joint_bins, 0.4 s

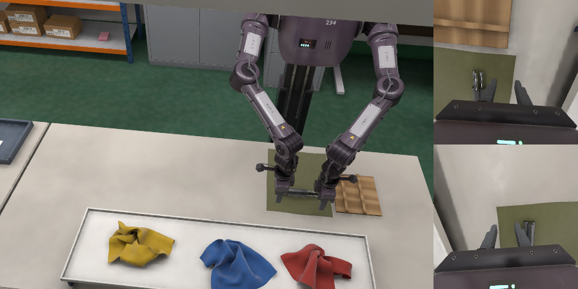R joints 74 11 -105 53 -66 -2 43, 557 -93 875, 0 0 -100, -100 -1 0, 38. L joints 70 6 -100 45 -67 -6 40, 562 74 861, 0 0 -100, 100 1 0, 39. Torso joints 866. Base. Camera 1524 -283 2130, -69 -4 -72, -9 100 3

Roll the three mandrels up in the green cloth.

112 99 119 77 141 138 112 96 119 117 123 101 137 135 115 83 128 128 128 128
